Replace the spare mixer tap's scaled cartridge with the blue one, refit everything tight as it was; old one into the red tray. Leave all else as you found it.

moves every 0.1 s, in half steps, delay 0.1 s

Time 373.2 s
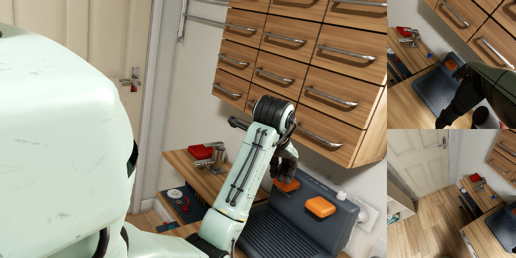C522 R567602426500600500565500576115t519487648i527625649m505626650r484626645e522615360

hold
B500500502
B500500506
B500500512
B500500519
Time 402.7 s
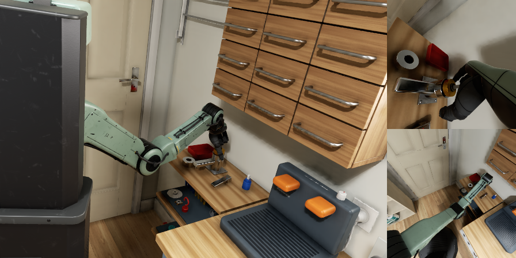C522 R555646556544590499504499600056t520506649i519610650m508552587r487549578e478617464

R471500479500518502500m500501502
R437502475i500502500
R432502468
R450500458498500500500i501493502
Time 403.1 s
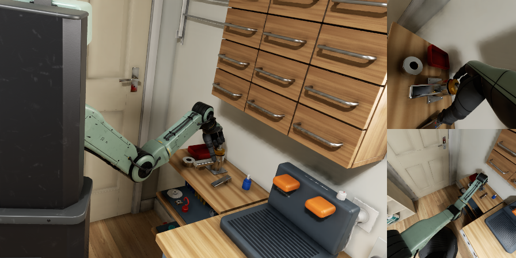C522 R546646551542591495516499599072t519497649i519621648m508553590r487549579e472622462

R487500452i500493502
R523500453i500498501
R546500464
R562502477
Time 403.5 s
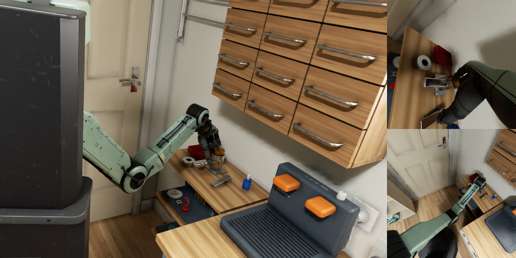C522 R545645541542591495514499599067t519496649i523612651m508553590r487549579e470629455

R567504498i496504498
R558500521i496507498
R535500538i497512497
R511500548i498514497
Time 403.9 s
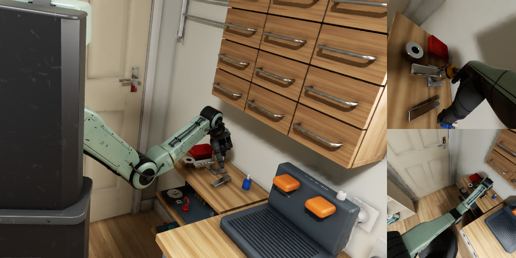C522 R558646542542591494516499599065t520496649i517608651m508553590r487549579e477623458

R482500552i501514497
R459502546i502511498
R439506529i504505499
R434504508i505497501
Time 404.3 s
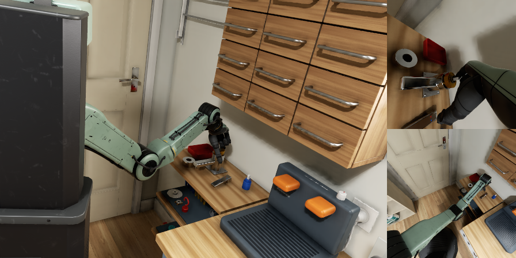C522 R551646551542591494517499598074t520496649i516627646m508553590r487549579e474621462

R442502485i505493503
R461500466i502493502
R490500456i500494502
R521500453
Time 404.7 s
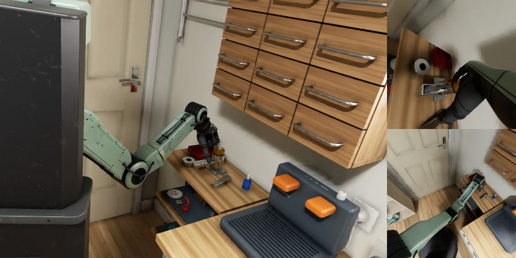C522 R542646545542590494516499599070t520497649i521618649m508553590r487549579e468628457

R544498464
R562500475i497495501
R574504493i493497500
R566504518i494505498
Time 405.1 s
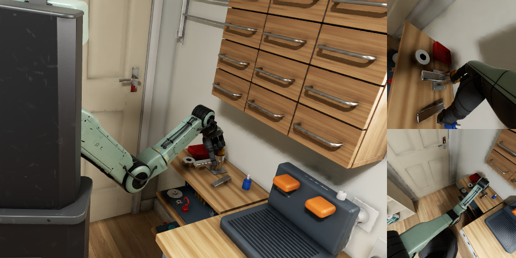C522 R552646539542591494515499599064t520496649i522606652m508553590r487549579e474626455

R537500540i495510498
R509500550i497511498
R480500552i500512498
R459502546i501510498
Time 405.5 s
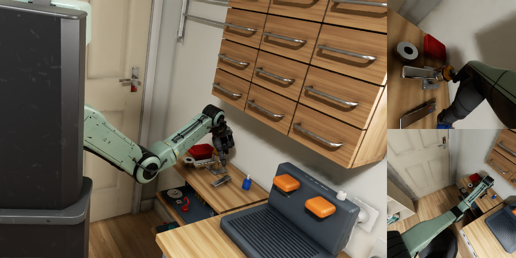C522 R558645545542591493517499598067t520496649i516613650m508553590r487549579e477621460

R439506531i503505499
R432504510i504497501
R440502485i505492502
R461500464i503492502
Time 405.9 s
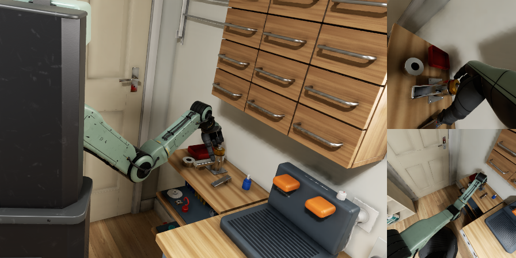C522 R544646550542590494516499599071t520497649i519621648m508553590r487549579e470625461

R493500454i501495501
R521500455i500497501
R544500464
R562500475i497496501
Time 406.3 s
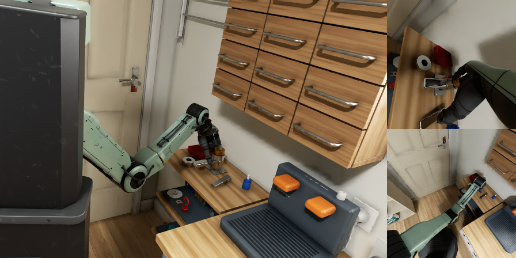C522 R544645541542591495514499599068t520496649i525615650m508553590r487549579e470629455

R572504494
R562502519i495506499
R537500538i495512498
R511500550i497513497
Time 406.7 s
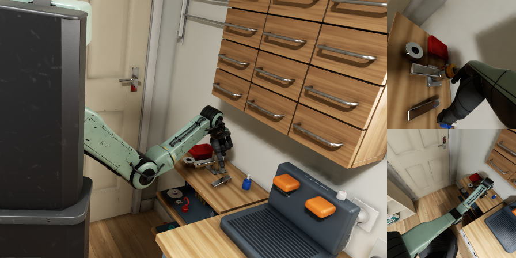C522 R557645540542591494516499599065t520496649i519607651m508553590r487549579e476624456

R482500554i500513497
R459502546
R439506529i503505499
R434504510i504496502
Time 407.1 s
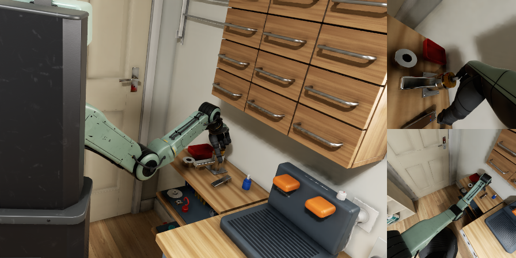C522 R551645551542591494517499598074t520496649i515626646m508553590r487549579e474621462

R442502485i505492503
R461498464i503492503
R491500454i501495501
R521500455
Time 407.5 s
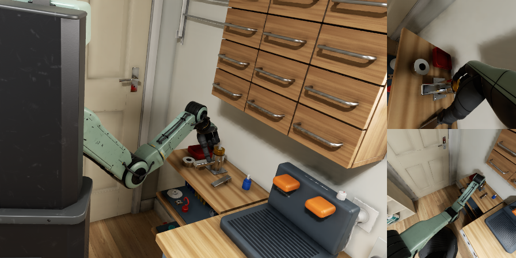C522 R542645546542590494516499599070t520497649i520618650m508553590r487549579e468627459

R544498464i499498500
R562500477i497496501
R571504496
R562500519i495506499
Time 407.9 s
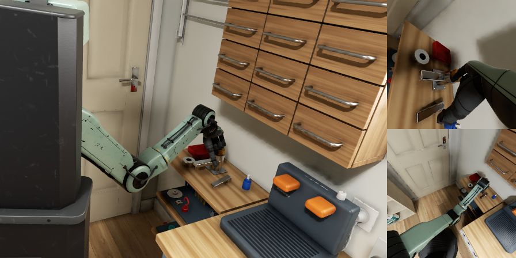C522 R552645539542591494515499599064t520496649i522606652m508553590r487549579e474626456

R537500538i495511497
R513502550i497512497
R482500552i500513497
R460502549i501512497
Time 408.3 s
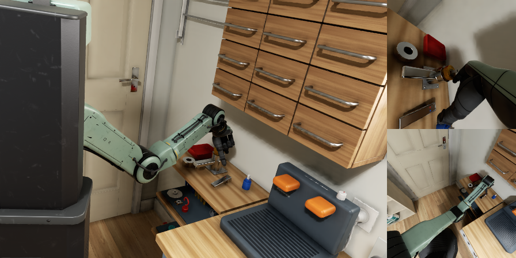C522 R558645545542591493517499598067t520496649i516613650m508553590r487549579e477621460

R456506548i503505499
R468504542i504497501
R488498525i503496502
Ri501494502
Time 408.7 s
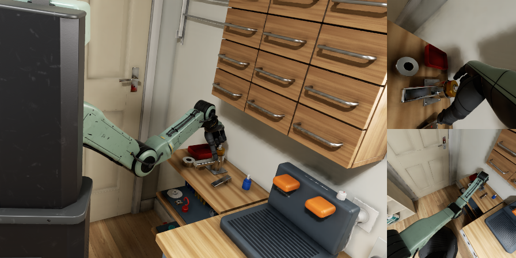C522 R550645555542591493516500599072t520496649i519621648m508553590r487549579e474619465

R504498499
hold
hold
Ri500499500
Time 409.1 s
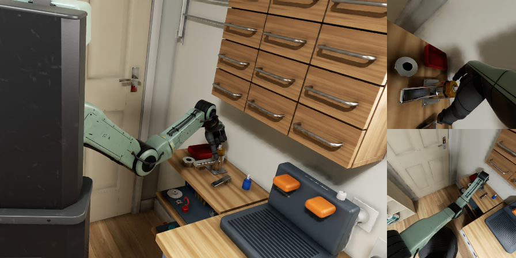C522 R551645555542591494516500599069t519497649i519616650m508553590r487549579e474618465

R501500506499502494500t500504500i500496500
R504500517496508483500t500508500i500493500
R503500523493510477500t500510500i500490500
R501500520492510475500t500511500i500490500
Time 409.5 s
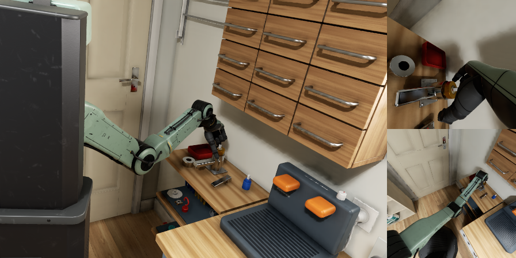C522 R552645557549587490520500598061t520502649i519611650m508553590r487549579e473618467

R500502516494510475500t500511500i500489500
R500502512494512475500t500512500i500489500
R499502510494512475500t500510500i500489500
R497500508494510475500t500510500i500489500
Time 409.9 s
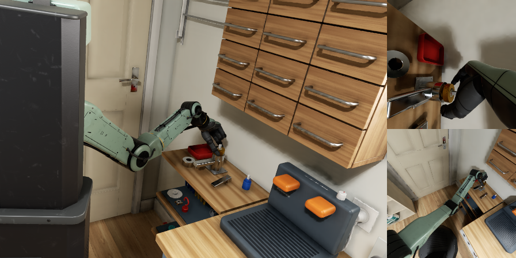C522 R553645560562576481528501596040t520515649i519597650m508553590r487549579e468618470

R497504504492510475500t500509500i500489500
R497502504492510475500t500509500i500495500
R497502504495508479500t500498500i500499500
R498500502t501510498i502488498m500500498r500500499
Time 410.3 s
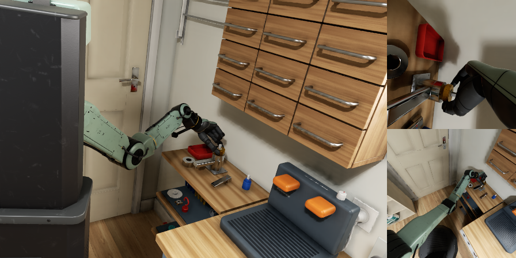C522 R553645561573562472536500593029t519523649i519589650m508553590r487549579e463619473

Rt502523495i503475494m500499496r500500496
Rt503533491i505467490
R498500500500496500500m500500496r500500496
R498500500500488500500t502534490i505466489m500500496r500500497
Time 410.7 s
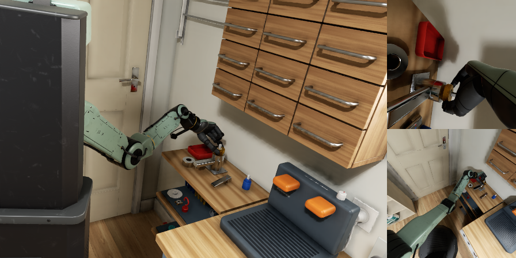C522 R553645561575560471536499593026t520524648i520586650m508552586r487549576e461619473

R498500498500478500500m500500496r500500497
R497500495500470500500t503533491i505467490m500500496r500500497
R499500494500466500500t503531492i505469491m500500496r500501497
R499500494500464500500t503529493i505471492m500500496r500501497
